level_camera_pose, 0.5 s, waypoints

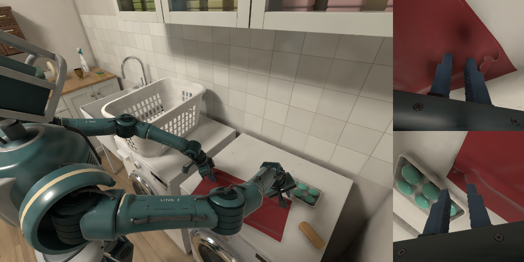R 309 712 499, 42 89 15, -89 44 -11, 22. L 24 743 641, 38 93 3, -8 -1 100, 17. Camera 1614, -4 58 81, 100 7 0
R577678375542589515411544489022 L506686410538593503492499600017

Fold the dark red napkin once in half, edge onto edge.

R577678375541590515411543489022 L506687410538592504491500600017
